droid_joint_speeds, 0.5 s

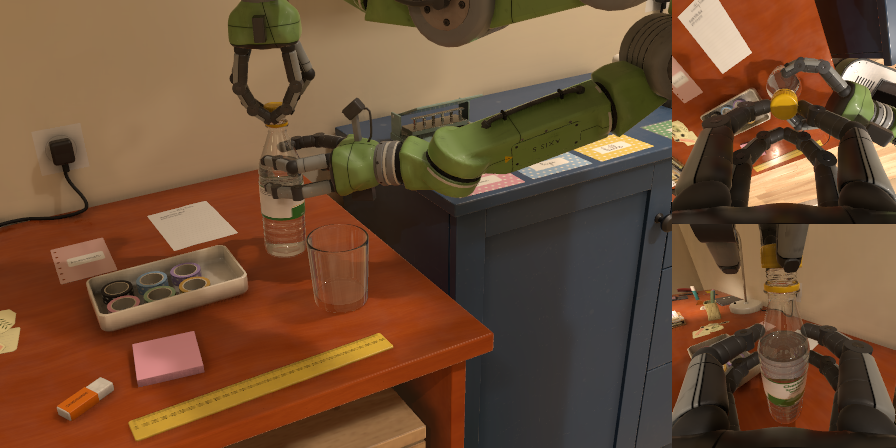R joints -30 -15 43 48 68 36 9, 637 -22 136, 99 0 -10, 0 -100 0, 38, tips 19 -28 145, 18 27 145, -18 33 146, -18 -35 145. L joints -20 47 13 51 124 144 159, 633 -4 224, 0 -1 -100, -96 -28 0, 24, tips 18 20 145, 18 -20 145, -18 -5 145, -18 4 145. Torso joints 731. Camera 200 905 546, 32 -84 -44, -94 -33 -6

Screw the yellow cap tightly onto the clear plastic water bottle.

[0.00, 0.01, 0.00, -0.01, 0.00, 0.00, 0.00, 0.81, 0.000, 0.000, 0.000, 0.002, 0.001, 0.002, 0.002, 0.000, -0.002, 0.002, 0.000, 0.001, 0.00, 0.02, -0.03, -0.03, 0.05, -0.07, -0.10, 0.93, 0.000, 0.000, 0.000, 0.000, 0.000, 0.000, 0.000, 0.000, 0.000, 0.000, 0.000, 0.000, -0.001]
